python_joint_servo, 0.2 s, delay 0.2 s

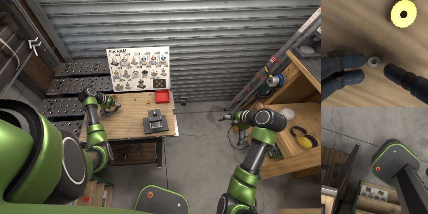R joints 8 5 120 31 -97 139, 500 -224 181, 0 0 -100, -71 -70 0, 126, tips 0 -75 146, 12 74 147, -12 74 147. L joints 40 15 79 40 -91 96, 500 478 23, 0 0 -100, 69 -72 0, 20, tips 0 19 130, 12 -18 130, -12 -18 131. Torso joints 816. Base. Camera 102 22 859, 53 16 -83, 29 -96 0
right.servo_j([0.144, 0.088, 2.102, 0.544, -1.699, 2.425])
right.gripper.move(0.126)
right.move_thumb(0.000, -0.075, 0.146)
right.move_index(0.012, 0.074, 0.147)
right.move_middle(-0.012, 0.074, 0.147)
left.servo_j([0.694, 0.269, 1.386, 0.696, -1.588, 1.681])
left.gripper.move(0.020)
left.move_thumb(0.000, 0.019, 0.130)
left.move_index(0.012, -0.018, 0.130)
left.move_middle(-0.012, -0.018, 0.131)
torso.move(0.816)
base.move(0.000, 0.000, 0.000)

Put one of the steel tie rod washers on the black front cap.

left.servo_j([0.695, 0.271, 1.352, 0.696, -1.564, 1.658])
left.move_index(0.012, -0.017, 0.130)
